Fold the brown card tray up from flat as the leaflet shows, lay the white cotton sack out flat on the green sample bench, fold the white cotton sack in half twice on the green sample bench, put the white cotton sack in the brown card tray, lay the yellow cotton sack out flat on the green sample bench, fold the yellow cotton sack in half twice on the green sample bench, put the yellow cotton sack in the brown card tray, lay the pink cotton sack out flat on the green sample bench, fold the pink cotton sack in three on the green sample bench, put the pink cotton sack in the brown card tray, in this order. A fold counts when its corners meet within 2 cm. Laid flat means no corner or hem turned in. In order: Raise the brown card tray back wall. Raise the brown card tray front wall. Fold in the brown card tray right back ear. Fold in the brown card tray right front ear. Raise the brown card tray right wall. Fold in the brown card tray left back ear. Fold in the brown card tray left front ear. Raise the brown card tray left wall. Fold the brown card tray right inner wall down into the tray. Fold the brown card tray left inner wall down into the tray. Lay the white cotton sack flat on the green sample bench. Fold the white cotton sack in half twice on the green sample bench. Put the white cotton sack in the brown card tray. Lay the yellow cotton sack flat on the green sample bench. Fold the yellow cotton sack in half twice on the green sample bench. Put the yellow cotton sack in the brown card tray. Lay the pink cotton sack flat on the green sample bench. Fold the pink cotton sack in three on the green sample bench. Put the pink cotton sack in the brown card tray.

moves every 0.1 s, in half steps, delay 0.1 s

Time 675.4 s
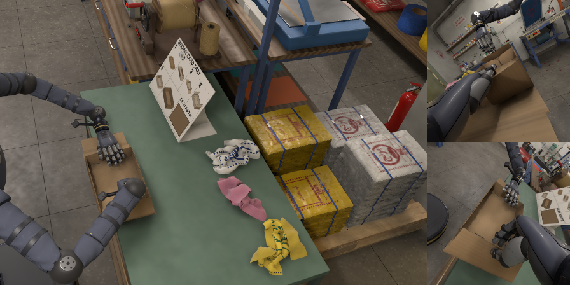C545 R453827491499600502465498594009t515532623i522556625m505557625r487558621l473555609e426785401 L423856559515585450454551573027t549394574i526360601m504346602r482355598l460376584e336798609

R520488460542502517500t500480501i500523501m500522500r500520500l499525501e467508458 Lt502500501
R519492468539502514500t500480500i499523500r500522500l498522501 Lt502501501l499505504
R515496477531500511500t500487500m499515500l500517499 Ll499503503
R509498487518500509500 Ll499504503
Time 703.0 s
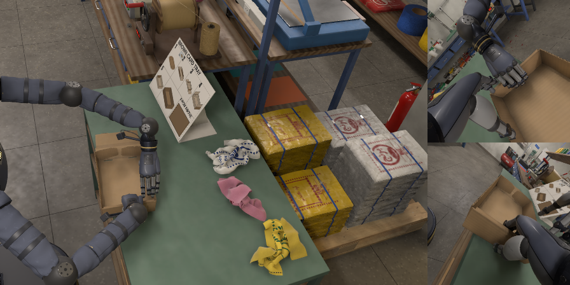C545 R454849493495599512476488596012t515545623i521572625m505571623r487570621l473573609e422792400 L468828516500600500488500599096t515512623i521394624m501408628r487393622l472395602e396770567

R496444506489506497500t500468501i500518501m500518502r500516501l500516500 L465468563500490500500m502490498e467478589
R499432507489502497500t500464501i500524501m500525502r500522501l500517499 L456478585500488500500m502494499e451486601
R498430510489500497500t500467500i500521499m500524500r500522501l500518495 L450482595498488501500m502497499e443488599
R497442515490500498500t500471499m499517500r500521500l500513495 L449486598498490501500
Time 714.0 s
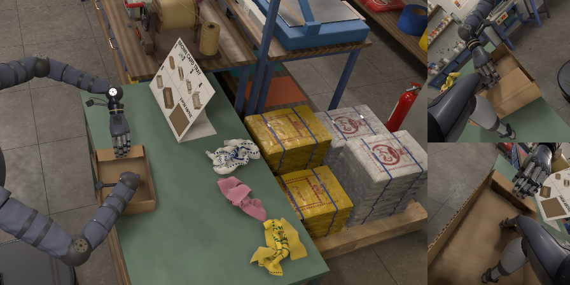C545 R449851519500600503485497599096t515487622i521606624m504607625r487607622l472605602e428795421 L433837566505598483474518595096t515512623i521394624m504394625r488393621l472395602e354777613

hold
hold
hold
Lm500502500
Rm499503501
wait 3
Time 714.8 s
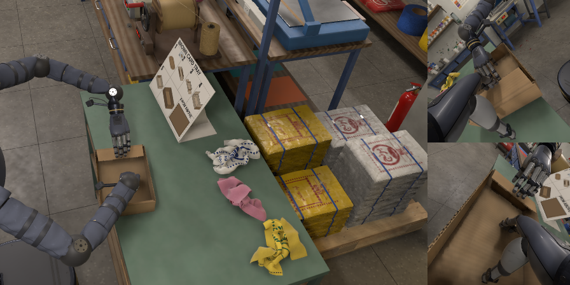C545 R449851519500600504485496599096t515487622i521606624m504607625r487607622l472605602e428795421 L433837566505598483474518595096t515512623i521394624m504394625r488393621l472395602e354777613

Lm500502500
Lm500501500
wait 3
Lm500501501
hold
hold
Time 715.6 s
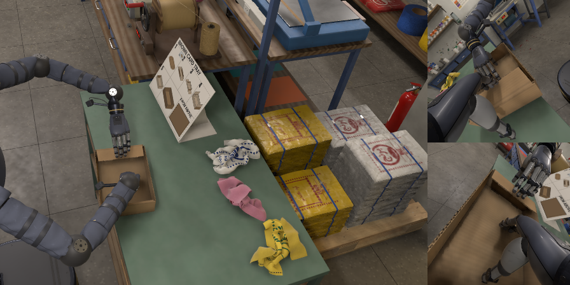C545 R449851519500600504485496599096t515487622i521606624m504607625r487607622l472605602e428795421 L433837566505598483474518595096t515512623i521394624m504394625r488393621l472395602e354777613

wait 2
L510504502t500490501i500507501m500508500r500508500l500505503
Rm498503502 L513504500i500512501m500512500r500512500l501509505
L513510500t500492501i500507501m500512500r500511500l501509504
L511518499t500496500i500505500m500505500r500505500l500503502
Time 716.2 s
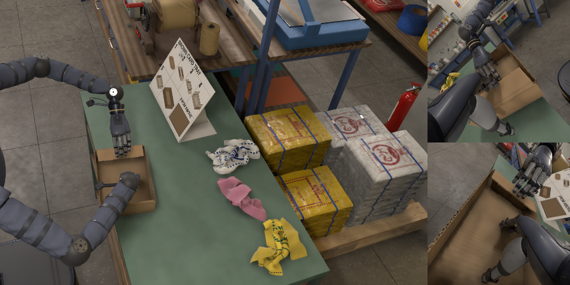C545 R449851519500600504485496599096t515487622i521606624m504607625r487607622l472605602e428795421 L434836566505598483474518595089t515504624i521402625m504399625r488401622l472400605e355777613

L509526500i500501500m499500500r500502500l500501501
L507528501t500489501i500505500m500502500
Rm498503500 L507530501t501477500i500512501m500506500
L507530501t500501500i500502500m500505500e504504495
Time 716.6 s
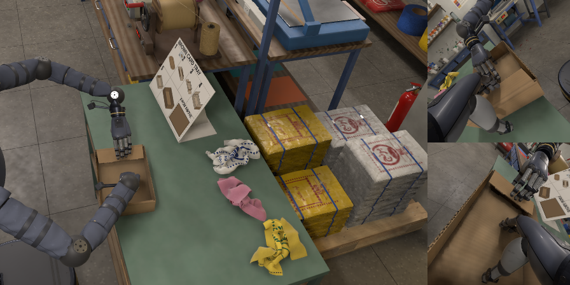C545 R449851519500600504485496599096t515487622i521606624m504606626r487607622l472605602e428795421 L435839565505598483474518595081t515500624i521405625m504403625r488406621l472404607e356779611

L505530502
Rm499503500 L505530504i500497499m500499500
L504528503
L505522502
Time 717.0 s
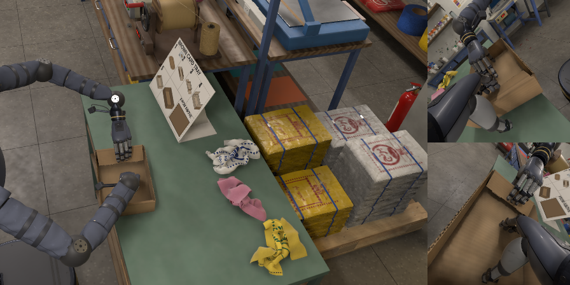C545 R449851519500600504485496599096t515487622i521606624m504607626r487607622l472605602e428795421 L435845565505598483474518595076t515498625i521407625m504407625r488406621l473406608e357780610

Lm500501501
L505510504i499501501
Rm499502500
hold
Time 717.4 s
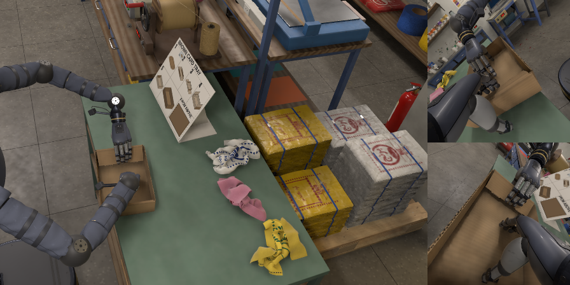C545 R449851519500600504485496599096t515487622i521606624m504607625r487607622l472605602e428795421 L435847564505598483474518595079t515499624i521405625m504405625r488406621l473406608e357781610

Li500502500m499502500
L505510504t500492500i500501500m499500500r500508500l500508502
L505512504t500488500i501500500r500512500l500512502
L505514504t500488500m501500500r500512500l500512501
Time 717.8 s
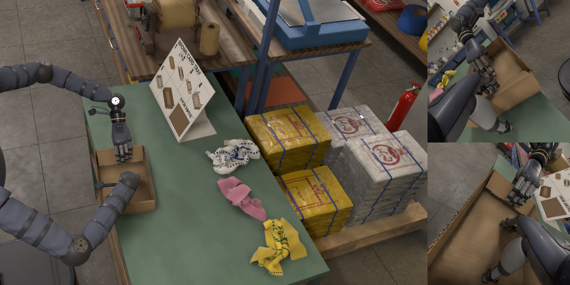C545 R449851519500600503485497599096t515487622i521606624m504607625r487607622l472605602e428795421 L435847564505598483474518595077t515498624i521406625m504406625r488408622l473409608e357782610

L505516504t500499500i500501500m501500500r500501500l499503499
Rm499502501 L504518507t500496500i500507501m500504500r500501500l499492499
L504516507r500501500
Rm499502502 Lt500495500m500504500r500501500l500496500
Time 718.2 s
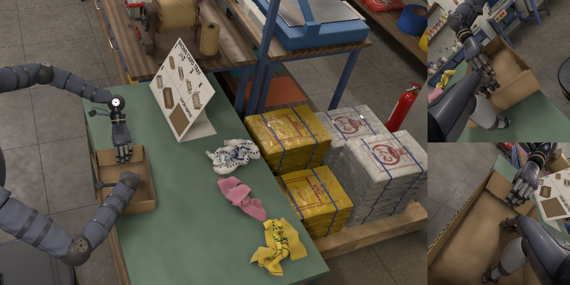C545 R449851519500600503485497599096t515487622i521606624m504607624r487607622l472605602e428795421 L435848564505598483474518595068t515489625i521406625m504405625r488412621l472419610e357783609

L505508504t500496500i500505500m500503500r500501500l501501500
Li500505500m500503500r500501500l501503500
Lt500497500i500505500m500503500l500502500
Lt500497500i500505500m500504500l500502500
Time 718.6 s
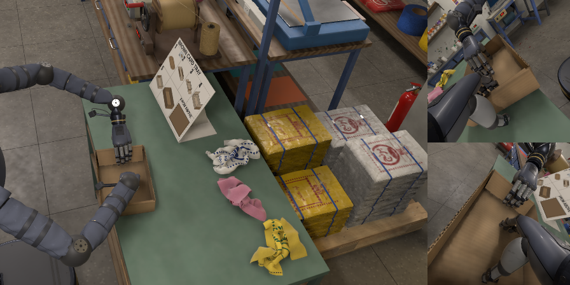C545 R449851519500600504485496599096t515487622i521606624m504607625r487607622l472605602e428795421 L435849565505598483474518595059t515484625i521411626m504410625r488412621l473413610e357783609

Rm498502501 Li500506500r500501500
Lt500497500m500504500l500502500
Li500506500r500501500
Lt500497500m500504500r500501500l500502500
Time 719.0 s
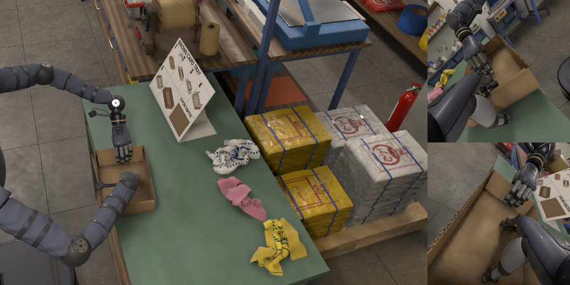C545 R449851519500600504485496599096t515487622i521606624m504607625r487607622l472605602e428795421 L435850565505599483474517595055t515482625i521413626m504412625r488413621l473416610e357783609

Lt500497499i500506499
Lt500497499m500504499r500501500l500502500
Lt500497499i500506500m500505499r500501500l500502500
Ll500502500
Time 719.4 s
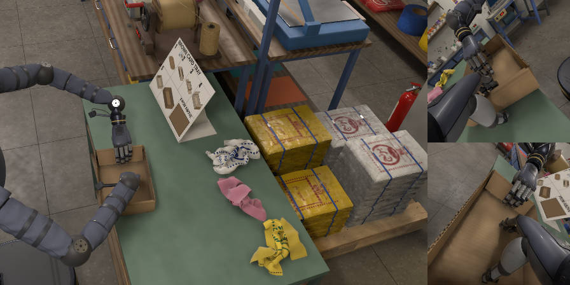C545 R449851519500600504485496599096t515487622i521606624m504607625r487607622l472605602e428795421 L435850564505599483474517595048t515478624i521415625m504414625r488414621l473418610e357783609

Lt500498500i500506500m500504500r500501500l500502500
Rm499501500
Li500506500m500503500r500501500
Lt500499500m500504500r500501500l500502500
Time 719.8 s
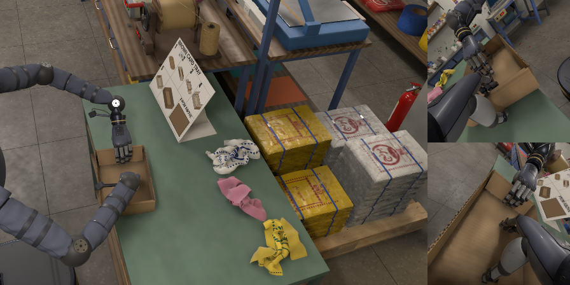C545 R449851519500600504485496599096t515487622i521606624m504607625r487607622l472605602e428795421 L435850564505598483474517595044t516476624i521417625m504417625r488415621l473420610e357783609

Lt500498500
Lt500497500i499506500m500504500r500501500
Rm499501502 Lt499508501m500506500r500507500l500499500
Lm500506500
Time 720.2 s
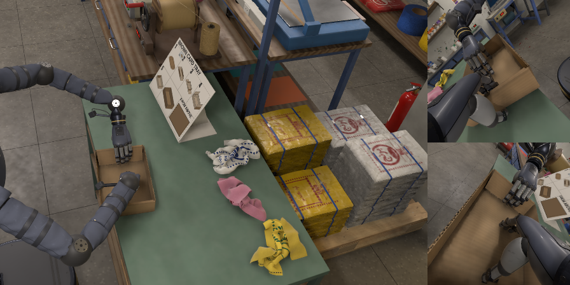C545 R449851519500600503485497599096t515487622i521606624m504607624r487607622l472605602e428795421 L435850565505598483474517595040t516474624i521419626m504419625r488416621l473422609e357783609

Li500505499m500506499
Lt500506500i500505499
Lt500505500m500505499
Rm498501501 Lt500505500i500504500
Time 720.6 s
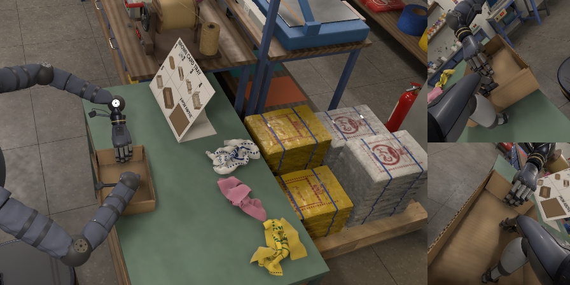C545 R449851519500600504485496599096t515487622i521606624m504607625r487607622l472605602e428795421 L435850564505598483474517595043t515481624i521423625m504422625r488422621l473421610e357783609

hold
Lt500504500m501504499
hold
hold
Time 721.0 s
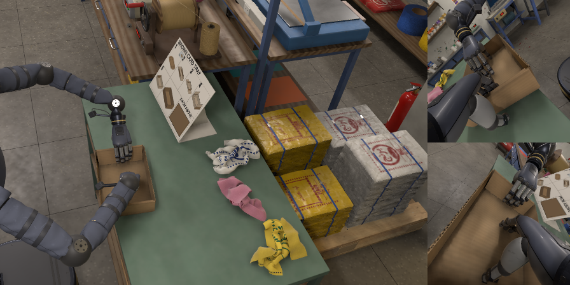C545 R449851519500600504485496599096t515487622i521606624m504607625r487607622l472605602e428795421 L435850564505598483474517595045t515484624i521424625m504424625r488422621l473421610e357783609

hold
Lt500502501
Rm499501501
Li501502500m500502500
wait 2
Lt500502500m499502499
hold
Li499502499
hold
Lt500498500m500501500r500503500l500502500
Lt500495500i500500501m501500500r500505500l500504500
L504506507498498501500i500499500
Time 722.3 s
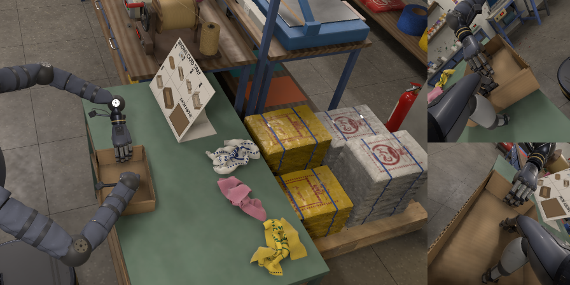C545 R449851519500600504485496599096t515487622i521606624m504607625r487607622l472605602e428795421 L435849564505599483474517595045t515484625i521424625m504424625r488423621l473422610e357783609

Lt500495500r500499500l500504500
L504506507498500501500t500495500r500499500l500504500
Lt500495500m499500500l500504500
L505506504497500499500t500495500l500501500
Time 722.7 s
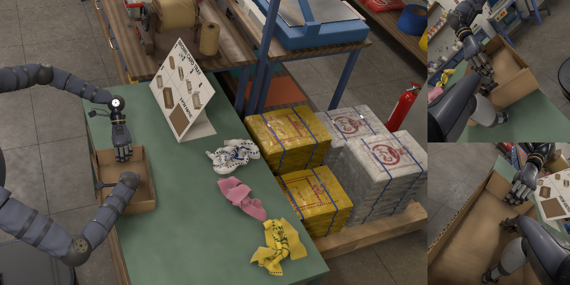C545 R449851519500600504485496599096t515487622i521606624m504607625r487607622l472605602e428795421 L435850565505598483473518595041t515478625i521422625m505422625r488423622l472427610e357783609

Lt500495500i500500501l500499500
L504504507498500501500t500496500
L504504507498500501500t500496500
Lt500496500i500501500m500501500
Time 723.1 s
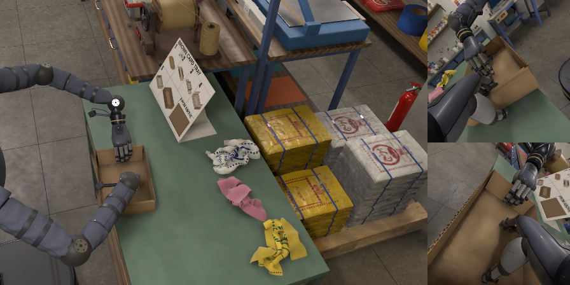C545 R449851519500600504485496599096t515487622i521606624m504607625r487607622l472605602e428795421 L435850565505598482474519595036t515472625i521421626m504422625r488423622l472426610e357783609

L505504506498498501500t500496500
Lt500496500
L504504507498500501500t500496500
Rm499500501 Lt500496500r500501500l500499500
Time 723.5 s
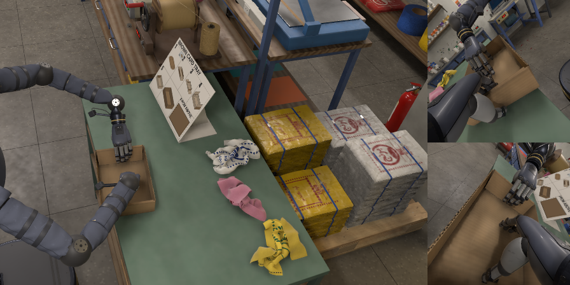C545 R449851519500600504485496599096t515487622i521606624m504607625r487607622l472605602e428795421 L435850565505598481473520594031t515467625i521421626m504421626r488422622l472426610e356784609

Lt500496500
Lt500495498i500505499m501502499
Lt502479491i500514497m501507498r500504499
Lt504466482i499522495m501512497r500506499l500501500
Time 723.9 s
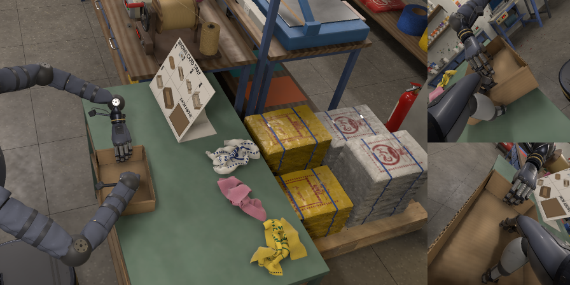C545 R449851519500600504485496599096t515487622i521606624m504607625r487607622l472605602e428795421 L435850566505598480474520594028t515464625i521422626m504421626r488422622l472425610e356784609

Lt505462477i499523494m500512497r500506499l500502500
Lt505464478i499522494m500511497r500506499
Lt506464479
Lt506465479l500502500
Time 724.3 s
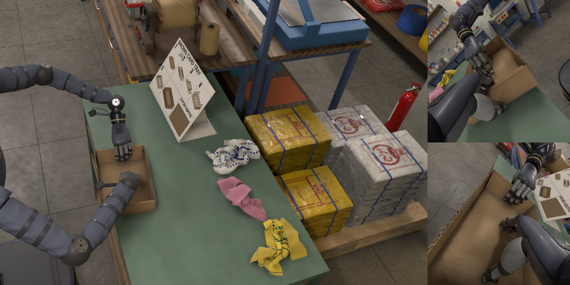C545 R449851519500600504485496599096t515486622i521606624m504606625r487607622l472605602e428795421 L435850566505598480474520594019t515460623i521426625m504425624r487425621l472426610e356784609

Rm498501502 Lr501506499
hold
Rt499506501
hold
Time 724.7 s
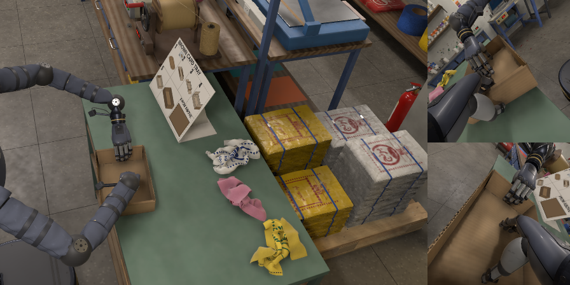C545 R449851519500600504485496599096t515486622i521606624m504606625r487607622l472605602e428795421 L435850566505598480474520594019t515460623i520426625m504426624r488426621l472427610e356784609

L506502499505498502500
L508500498516498505500
L507502496524500508500
L507504496530500510500
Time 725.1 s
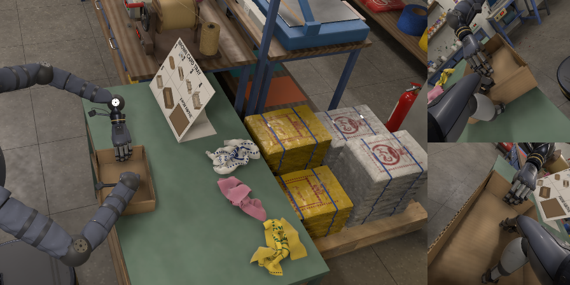C545 R449851519500600504485496599096t515486622i521606624m504606626r487607622l472605602e428796421 L435850566504599486473515595019t515460623i520427625m504426624r488426621l472427610e357782609

L507504496535500511500e531460495
Rm499501501 L507506496535500511500t505463478i500519495m500508499e538456492
L506510499535500511500e537464488
L505510502532498510500
